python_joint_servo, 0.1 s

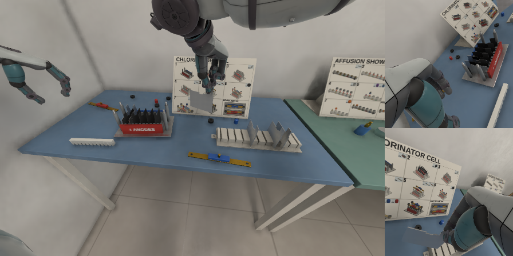R joints 159 11 -101 106 82 -97 117, 675 130 235, 9 -3 -100, 90 -44 9, 0, tips 21 50 152, 25 65 154, 9 55 79. L joints 22 66 62 110 88 -104 -12, 470 661 206, 0 0 -100, -97 26 0, 50, tips 22 -23 153, 30 -93 154, 6 -93 154. Torso joints 279. Camera 257 31 416, 71 28 -65, 37 -93 0
right.servo_j([2.771, 0.191, -1.756, 1.851, 1.431, -1.693, 2.036])
right.gripper.move(0.000)
right.move_thumb(0.021, 0.050, 0.152)
right.move_index(0.025, 0.065, 0.154)
right.move_middle(0.009, 0.055, 0.079)
left.servo_j([0.378, 1.144, 1.089, 1.915, 1.532, -1.808, -0.213])
left.gripper.move(0.050)
left.move_thumb(0.022, -0.023, 0.153)
left.move_index(0.030, -0.093, 0.154)
left.move_middle(0.006, -0.093, 0.154)
torso.move(0.279)

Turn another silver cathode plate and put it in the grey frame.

right.servo_j([2.726, 0.199, -1.700, 1.863, 1.355, -1.641, 1.918])
right.move_thumb(0.028, 0.080, 0.139)
right.move_index(0.031, 0.034, 0.139)
right.move_middle(0.009, 0.056, 0.078)
left.servo_j([0.379, 1.144, 1.090, 1.915, 1.533, -1.809, -0.213])
left.move_thumb(0.022, -0.022, 0.153)
left.move_index(0.030, -0.092, 0.155)
torso.move(0.278)
